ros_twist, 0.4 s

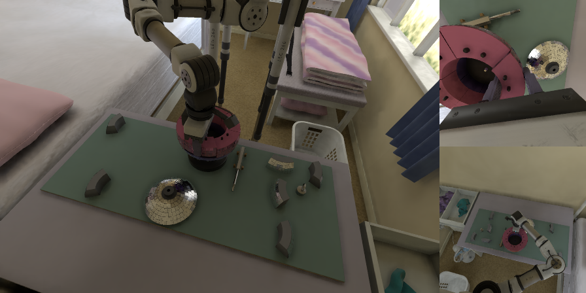R 706 -25 154, 1 0 -100, 100 0 1, 44. Base. Camera 1069 97 604, -64 -12 -76, -26 96 7

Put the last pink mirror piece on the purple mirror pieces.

twist: {linear: {x: -0.001, y: 0.001, z: -0.012}, angular: {x: 0.00, y: 0.00, z: 0.00}}
gripper: {position: 0.041}
cmd_vel: {linear: {x: 0.000, y: 0.000}, angular: {z: 0.000}}
